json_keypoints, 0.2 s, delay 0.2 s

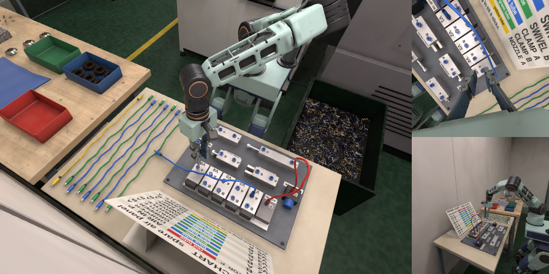R 520 42 993, 10 14 -99, 96 -29 5, 22. Base. Camera 860 223 1651, -51 -25 -82, -49 87 4
{"arm": {"points": [508.5, 26.0, 1111.0, 499.8, 48.3, 991.6, 540.0, 36.0, 993.8]}, "base": [0.0, 0.0, 0.000]}

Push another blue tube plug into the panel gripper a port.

{"arm": {"points": [524.7, -3.4, 1100.5, 504.9, -16.0, 981.0, 545.7, -26.0, 982.7]}}
